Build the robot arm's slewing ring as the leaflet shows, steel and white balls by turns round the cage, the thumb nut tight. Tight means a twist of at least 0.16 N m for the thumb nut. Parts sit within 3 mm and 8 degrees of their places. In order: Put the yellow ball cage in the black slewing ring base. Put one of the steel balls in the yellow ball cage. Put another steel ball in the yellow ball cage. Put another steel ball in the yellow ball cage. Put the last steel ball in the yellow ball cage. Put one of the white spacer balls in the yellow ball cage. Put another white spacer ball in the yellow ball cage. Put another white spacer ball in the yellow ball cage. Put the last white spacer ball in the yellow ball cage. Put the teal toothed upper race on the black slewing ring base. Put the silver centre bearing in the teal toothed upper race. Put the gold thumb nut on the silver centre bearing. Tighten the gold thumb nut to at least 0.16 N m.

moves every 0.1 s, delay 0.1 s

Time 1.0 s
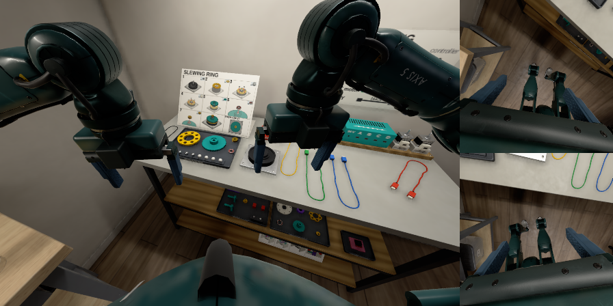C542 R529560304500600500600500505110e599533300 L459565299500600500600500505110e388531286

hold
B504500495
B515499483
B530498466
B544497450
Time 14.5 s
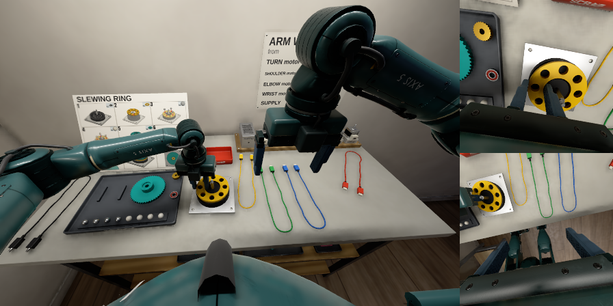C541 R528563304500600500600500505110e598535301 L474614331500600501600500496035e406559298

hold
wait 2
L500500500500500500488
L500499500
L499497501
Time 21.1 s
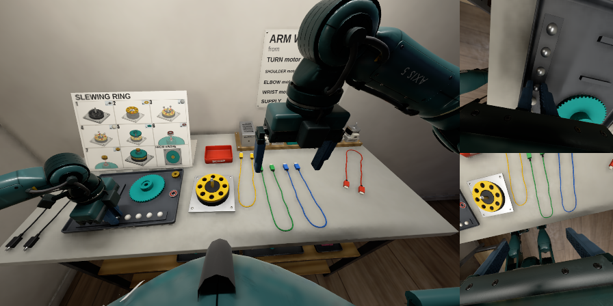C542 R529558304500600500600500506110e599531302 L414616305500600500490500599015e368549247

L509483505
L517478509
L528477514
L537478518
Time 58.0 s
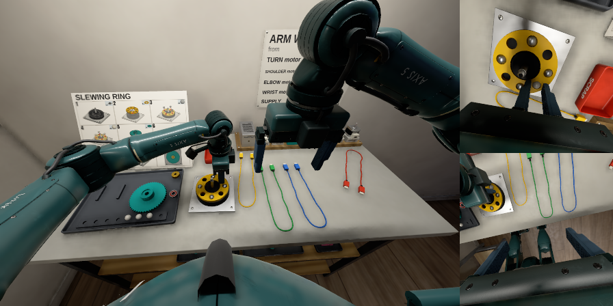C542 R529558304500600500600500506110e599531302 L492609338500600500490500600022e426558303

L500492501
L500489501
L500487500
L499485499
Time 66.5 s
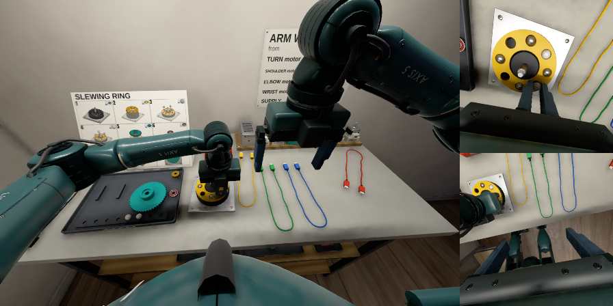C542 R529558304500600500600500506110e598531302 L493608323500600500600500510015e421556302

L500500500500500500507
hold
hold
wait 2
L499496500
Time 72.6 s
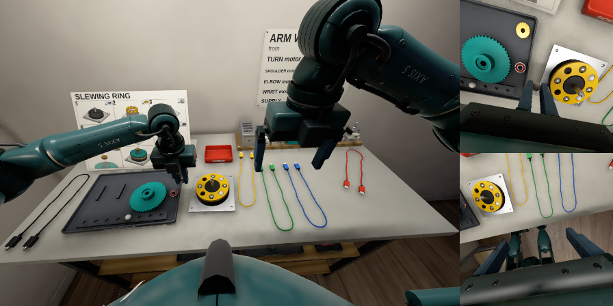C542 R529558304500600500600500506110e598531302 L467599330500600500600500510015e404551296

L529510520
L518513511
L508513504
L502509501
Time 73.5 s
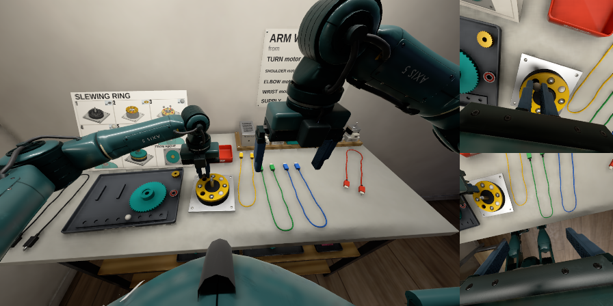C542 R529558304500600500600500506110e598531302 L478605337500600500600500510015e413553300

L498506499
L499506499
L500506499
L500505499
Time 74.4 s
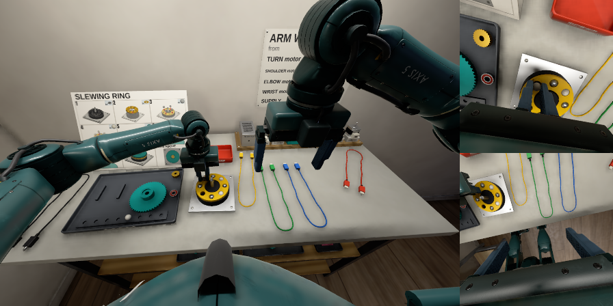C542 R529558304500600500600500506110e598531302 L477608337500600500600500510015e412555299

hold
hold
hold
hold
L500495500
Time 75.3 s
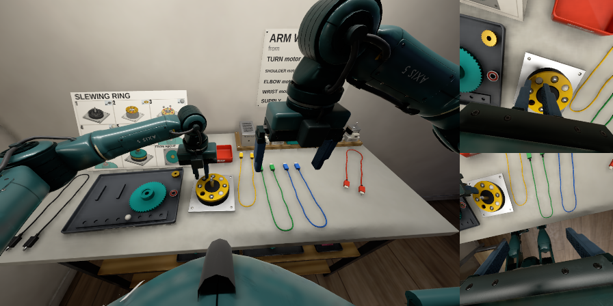C542 R529558304500600500600500506110e598531302 L475603336500600500600500509022e411553299

L463496480
L458503477
L456504476
L456503475
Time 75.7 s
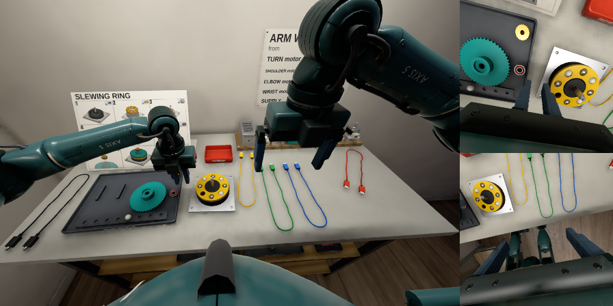C542 R529558304500600500600500506110e599531302 L459601327500600501600500510022e397552291

L455503474
L455504474
L455505475
L456508475
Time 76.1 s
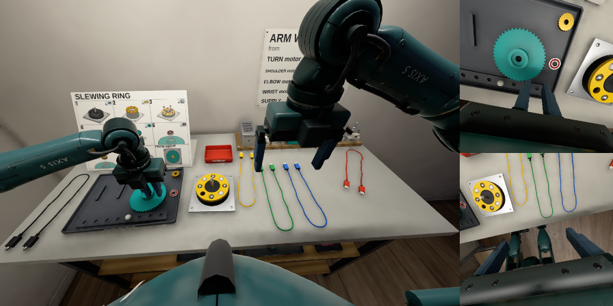C542 R529558304500600500600500506110e599531302 L440603316500600501600500510022e381551275

L459511476
L468516481
L477519487
L487517493
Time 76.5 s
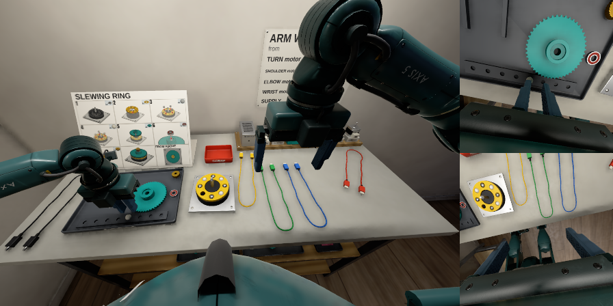C541 R530557305500600500600500506110e600531303 L426608308500600501600500509022e372548258

L495512497
L499506499
L500502500e500497501
hold
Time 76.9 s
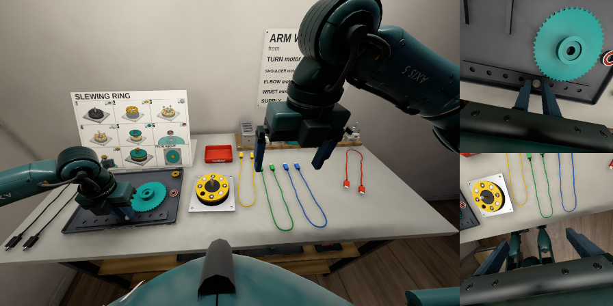C542 R529558304500600500600500506110e598531302 L422613305500600500600500510022e369549253

hold
L500502500
L500504500
L500506501
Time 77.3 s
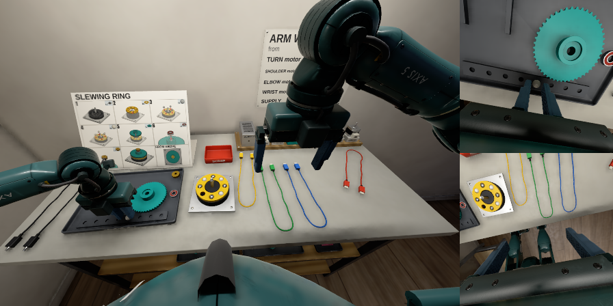C542 R529558304500600500600500506110e598531302 L422613305500600500600500510022e369549253

L500506501
L500505500
L500504500
L500503500
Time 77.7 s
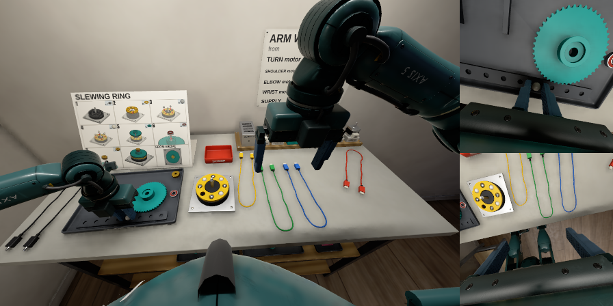C542 R529558304500600500600500506110e598531302 L422616306500600500600500510022e370549253

hold
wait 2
L500500500500500500487
hold
hold
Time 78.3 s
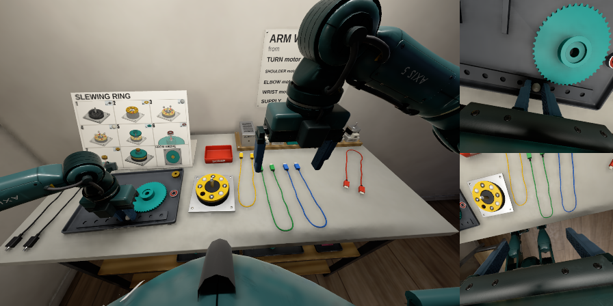C542 R529558304500600500600500506110e599531302 L422616306500600500600500510022e370550253

hold
hold
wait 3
L500494500
L502487501
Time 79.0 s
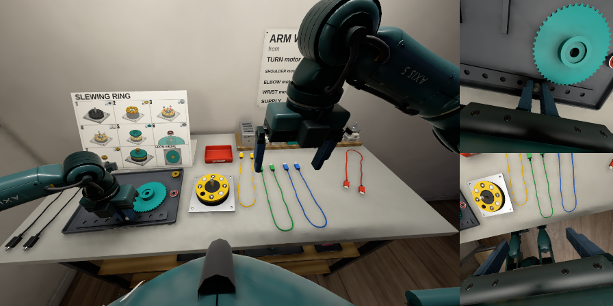C542 R529558304500600500600500506110e599531302 L422616306500600500600500510015e370549253

L510478504
L520473507
L532475510
L543481512
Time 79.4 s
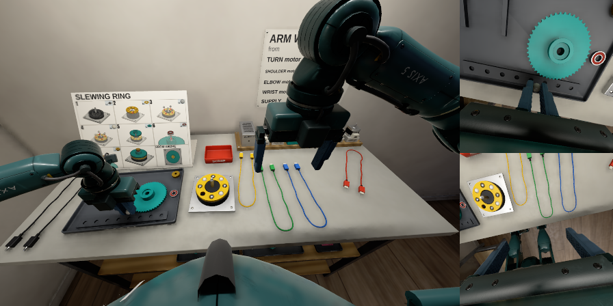C541 R530558305500600500600500506110e600531303 L429606309500600500600500509015e373549262

L548487513
L548491514
L550493514
L551493514
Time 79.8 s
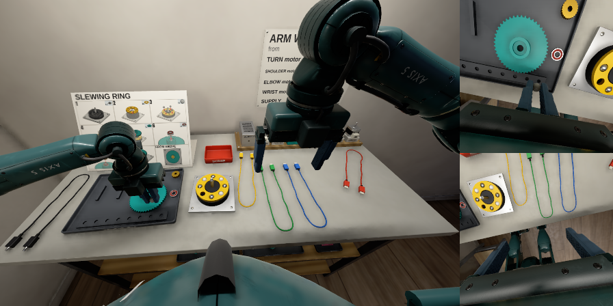C542 R529558304500600500600500506110e598531302 L448601314500600500600500510015e385551280

L551495515
L550498516e542499534
L544505514
L537511511
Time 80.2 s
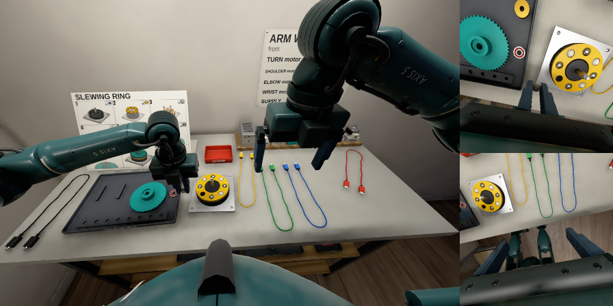C542 R529558304500600500600500506110e598531302 L467600319500600500600500510015e398552292

L522513506
L509512502
L501507500
L500503500
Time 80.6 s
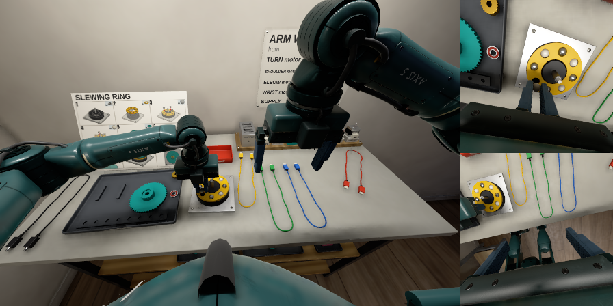C542 R529558304500600500600500506110e598531302 L478605322500600500600500510015e407554297

hold
hold
L499502500
L499504500
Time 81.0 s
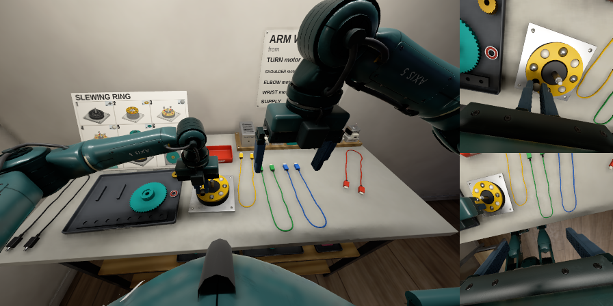C542 R529558304500600500600500506110e599531302 L478606322500600500600500510015e407555297

L499505500
L499506500
L499506500
L499506500
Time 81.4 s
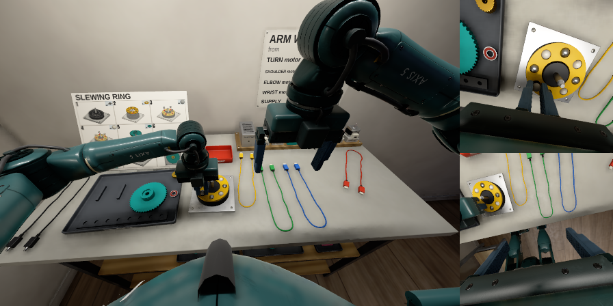C542 R529558304500600500600500506110e599531302 L478608322500600500600500510015e407556297

hold
hold
hold
L500500500500500500515
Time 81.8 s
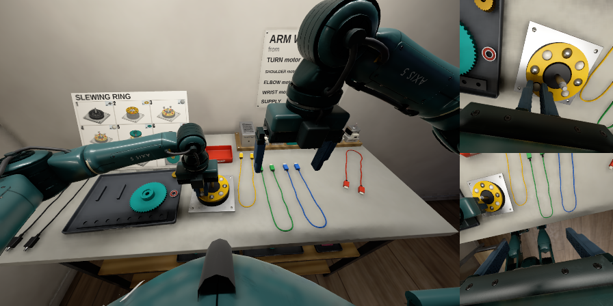C542 R529558304500600500600500506110e599531302 L477609322500600500600500510015e407556296

L500500500500500500507
hold
hold
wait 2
L500494500
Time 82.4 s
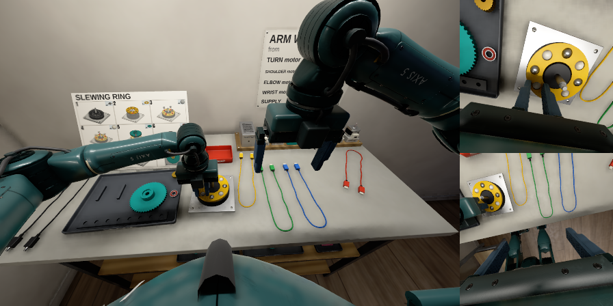C542 R529558304500600500600500506110e599531302 L477609322500600500600500510022e407556296

L497488500
L487481500
L475478500
L464485501
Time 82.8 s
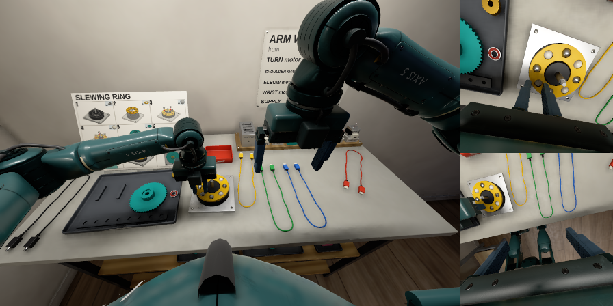C542 R529558304500600500600500506110e598531302 L474603322500600500600500510022e402553295

L456495501
L453500502
L453500503
L452501503
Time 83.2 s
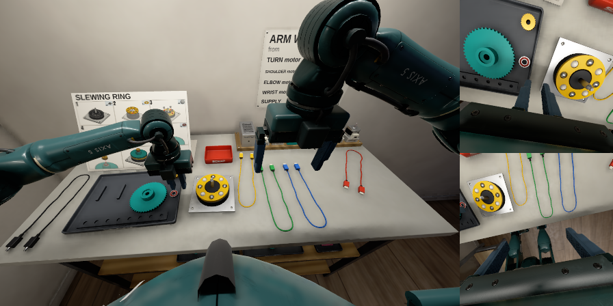C542 R529558304500600500600500506110e599531302 L458600323500600500600500510022e392551287

L453503503
L456508503
L462512503
L473511502
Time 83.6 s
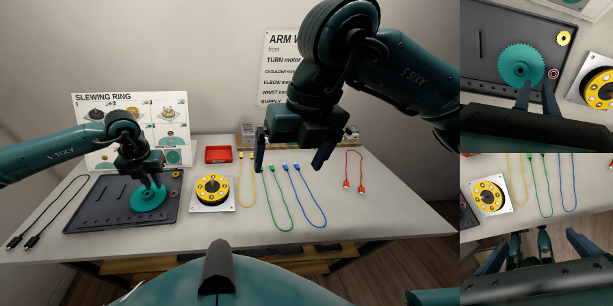C542 R529558304500600500600500506110e599531302 L438602324500600500600500509022e381550275

L484507501
L493503501
hold
hold
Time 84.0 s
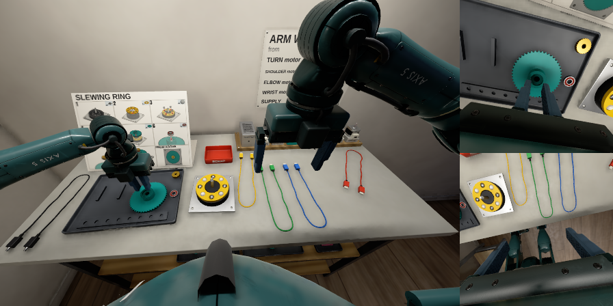C542 R529558304500600500600500506110e599531302 L430605325500600500600500510022e378550270

hold
L501501500500500500533
L501502500
L501505500
L501506500
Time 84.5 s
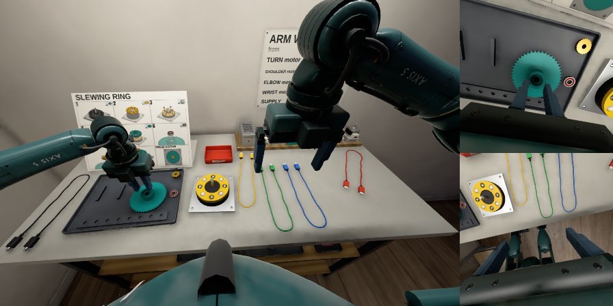C542 R529558304500600500600500506110e599531302 L430606325500600500600500510033e378551271

L501507500
L501507500
L501508500
L500508500
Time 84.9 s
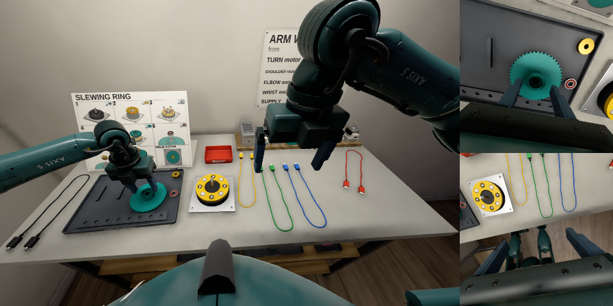C542 R529558304500600500600500506110e599531302 L430609325500600500600500510055e378552271

L500508500
L500508500
L500507500
L500506500
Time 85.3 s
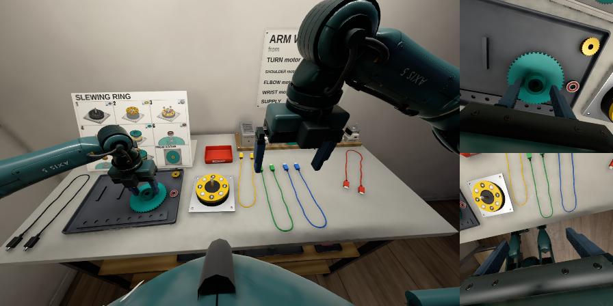C542 R529558304500600500600500506110e599531302 L430613325500600500600500510055e378553271

L500505500
L500503500
hold
hold
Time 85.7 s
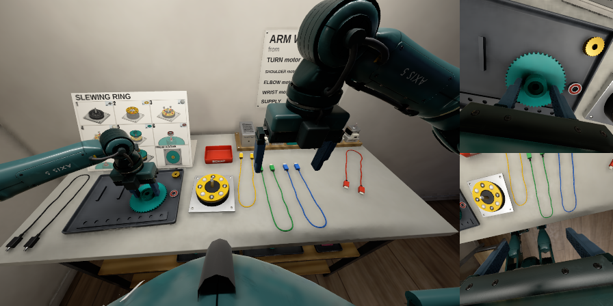C542 R529558304500600500600500506110e599531302 L430614325500600500600500510055e379554271

L500500500500500500476
hold
hold
hold
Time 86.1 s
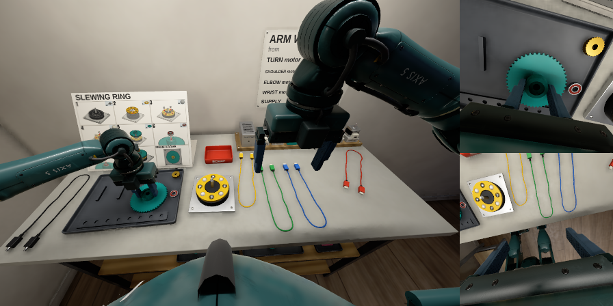C542 R529558304500600500600500506110e599531302 L430614325500600500600500510042e379554271

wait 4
L500497500
L500494501
L501487501
L503480500
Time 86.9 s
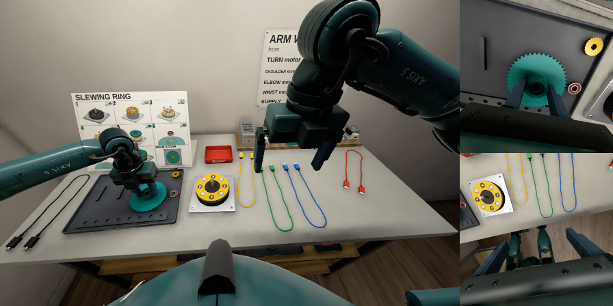C542 R529558304500600500600500506110e599531302 L430613325500600500600500510042e379553271

L506472500
L510469501
L518470502
L524474502
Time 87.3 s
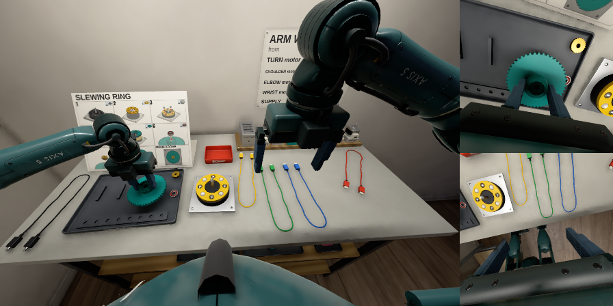C542 R529558304500600500600500506110e599531302 L433602325500600500600500510042e379550273

L531480502
L535485502e520493524
L538489503
L539492503
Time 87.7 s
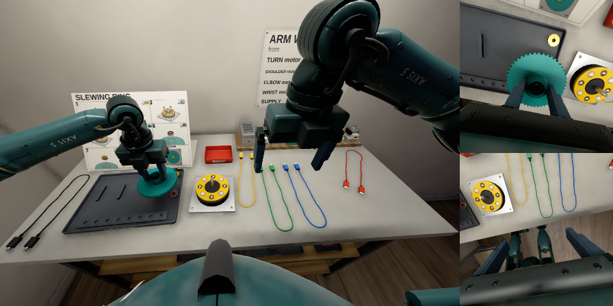C542 R529558304500600500600500506110e599531302 L445593326500600500600500510042e386548282

L539495503
L539495503
L538498503
L538501503
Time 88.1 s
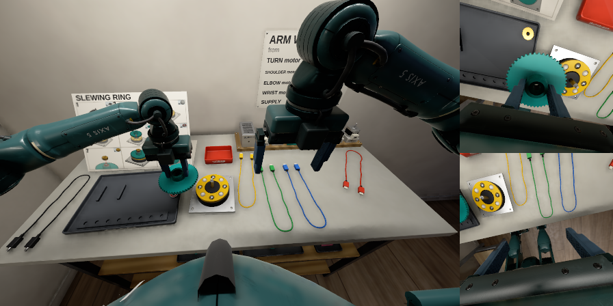C542 R529559304500600500600500506110e599532302 L464591327500600500600500510042e400547294

L537503504
L534503504
L529503503
L522503502
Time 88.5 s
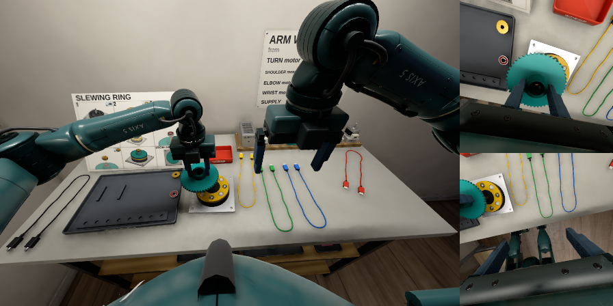C542 R529559304500600500600500506110e599532302 L478592329500600500600500510042e410548299

L515502501
L508501500
L504500500
hold
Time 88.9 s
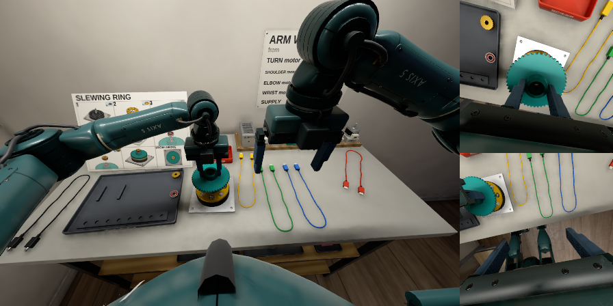C542 R529559304500600500600500506110e599532302 L485593329500600500600500510042e416548302

hold
hold
L500501500
L499503500
L499505500
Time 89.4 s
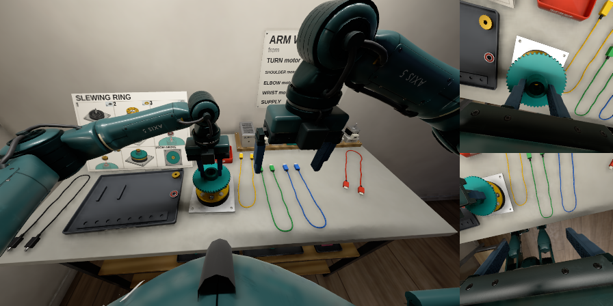C542 R529559304500600500600500506110e599532302 L485593330500600500600500510042e416548302

L500505500
L500505500
L500505500
L500506500
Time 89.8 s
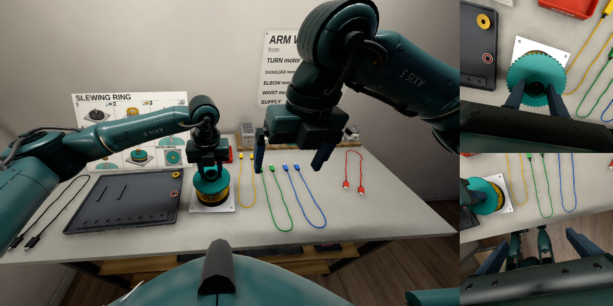C542 R529559304500600500600500506110e599532302 L485596330500600500600500510042e416550302

L500506500
L500506500
L500506500
L500506500
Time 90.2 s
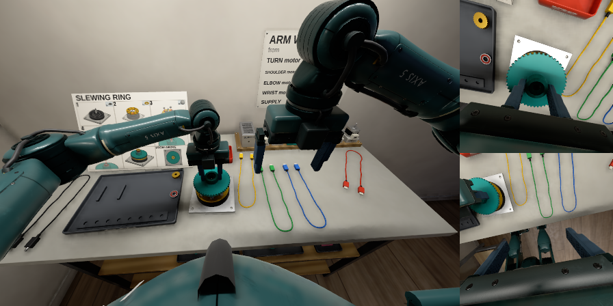C542 R529559304500600500600500506110e599532302 L485598330500600500600500510042e416551302

L500505500
L500505500
L499505500
L499505500
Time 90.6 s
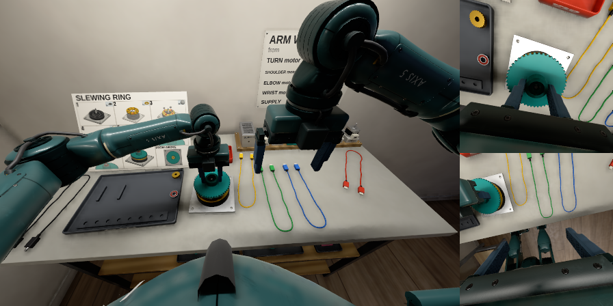C542 R529559304500600500600500506110e599532302 L485601330500600500600500510042e416552301

L500505500
L500505500
L500505500
L500505500
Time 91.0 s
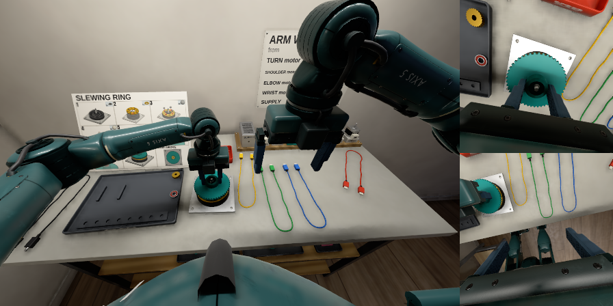C542 R529559304500600500600500506110e599532302 L485603330500600500600500510042e416553301

L500505500
L500504500
hold
hold
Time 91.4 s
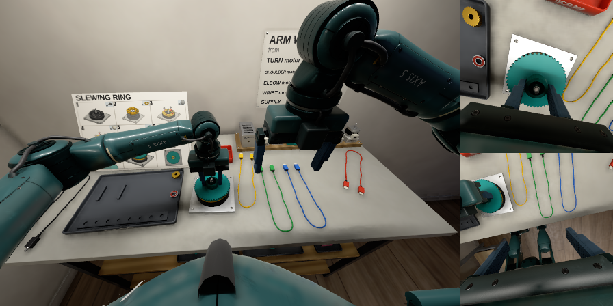C542 R529559304500600500600500506110e599532302 L485605330500600500600500510042e416554301

L500501500500500500515
L500501500500500500505
hold
hold
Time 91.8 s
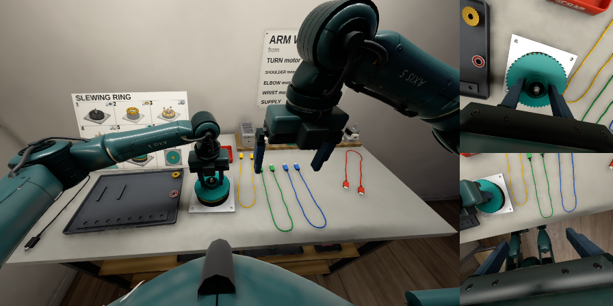C542 R529559304500600500600500506110e599532302 L485605330500600500600500510047e416554301

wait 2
L500499500
L500498500
L500496500
L500495500
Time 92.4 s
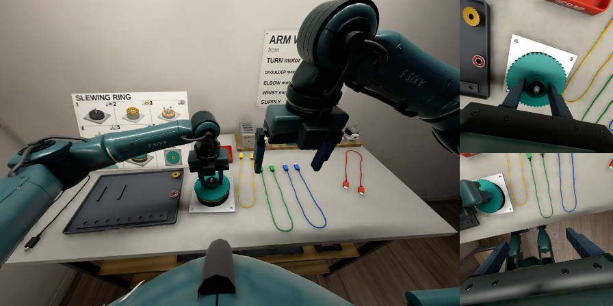C542 R529559304500600500600500506110e599532302 L485604330500600500600500510047e416554301

L500493500
L500491500500499500500
L499490500500496500500
L498489500500492500500
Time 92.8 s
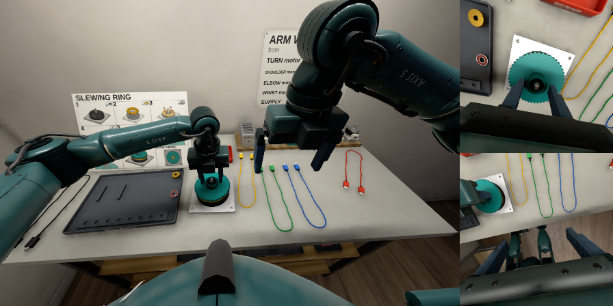C542 R529559304500600500600500506110e599532302 L485601330500600500599500512047e415552301

L495488500500488500500
L492488499500485500500
L488491499500483500500
L485495499500482500500
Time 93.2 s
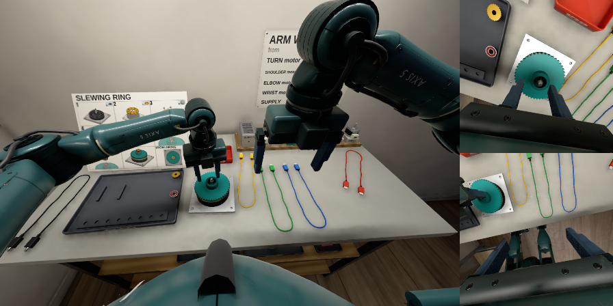C542 R529559304500600500600500506110e599532302 L482597329500600500596500529047e414550301

L483499500500482500500
L483502500500483500500
L483502500500483500500
L483502499499482500500
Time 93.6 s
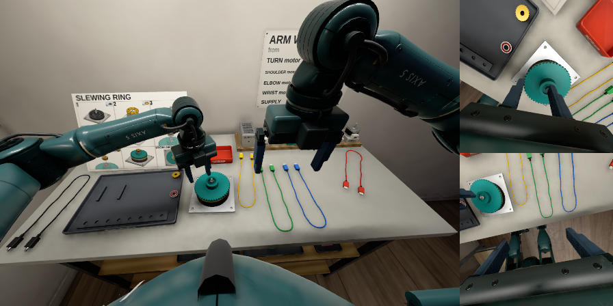C542 R529559304500600500600500506110e599532302 L474596329500600501583500556047e407551297

L483502498499482500500
L483503499500483501500
L482503499500483501500
L482502498500482500500
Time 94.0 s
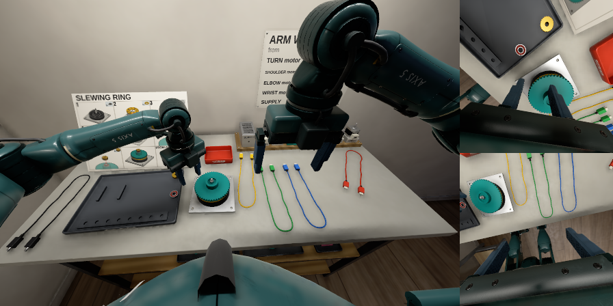C542 R529559304500600500600500506110e599532302 L467597329499600500565501576047e401551294

L483502498500482500500
L483502499500483500500
L484504499500483500500
L485506499500483500500
